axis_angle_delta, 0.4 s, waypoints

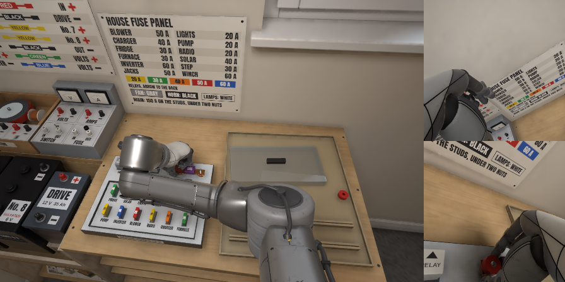R 702 -54 56, 0 -1 -100, 79 -62 0, 16, tips 15 29 134, 16 74 136, 7 47 73, -11 44 64. L 688 71 619, 0 0 -100, -100 0 0, 104, tips 9 10 133, 25 -112 135, 7 -113 135, -11 -113 131. Base. Camera 257 -187 711, 65 4 -76, 2 -100 -3

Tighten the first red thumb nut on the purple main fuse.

right position: 0.0 0.1 0.1; rotation: 0.03 0.00 1.00 15.5; gripper: 1.8; thumb: -0.1 -0.1 0.0; index: 0.0 0.1 0.0; middle: 0.0 0.1 0.4; ring: 0.0 0.0 0.5
left position: 0.0 0.1 0.0
base: 0.0 0.0 0.0
